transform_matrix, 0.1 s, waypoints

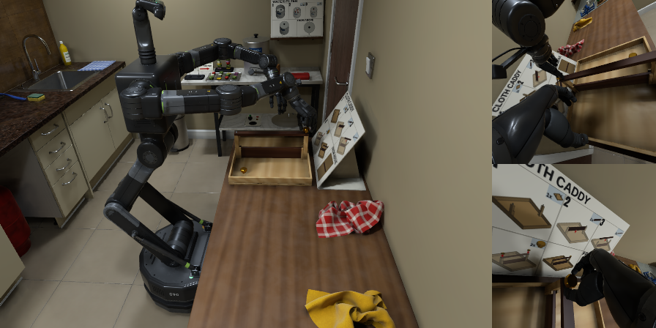R 635 57 164, 0 0 -100, 89 -45 0, 19, tips 14 24 125, 15 70 126, 7 45 69, -10 41 62, -22 40 56. L 499 216 189, 0 0 -100, -54 84 0, 69, tips 15 -5 125, 24 -89 125, 6 -89 125, -10 -41 66, -22 -39 60. Base. Camera 540 -1289 833, -11 84 -54, 99 11 -4
right matrix: 0.454 0.891 -0.002 0.635 0.891 -0.454 0.001 0.057 0.000 -0.003 -1.000 0.164; gripper: 0.019; thumb: 0.014 0.024 0.125; index: 0.015 0.070 0.126; middle: 0.007 0.045 0.069; ring: -0.010 0.041 0.062; little: -0.022 0.040 0.056
left matrix: -0.840 -0.543 -0.003 0.499 -0.543 0.840 -0.003 0.216 0.004 0.000 -1.000 0.189; gripper: 0.069; thumb: 0.015 -0.005 0.125; index: 0.024 -0.089 0.125; middle: 0.006 -0.089 0.125; ring: -0.010 -0.041 0.066; little: -0.022 -0.039 0.060
base: 0.000 0.000 0.000

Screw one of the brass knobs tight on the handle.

right matrix: 0.446 0.895 -0.002 0.635 0.895 -0.446 0.003 0.058 0.001 -0.003 -1.000 0.164; gripper: 0.017; thumb: 0.002 0.026 0.125; index: 0.027 0.068 0.126; middle: 0.007 0.045 0.068
left matrix: -0.840 -0.543 -0.003 0.499 -0.543 0.840 -0.002 0.215 0.004 0.000 -1.000 0.190; ring: -0.010 -0.041 0.065; little: -0.021 -0.040 0.059
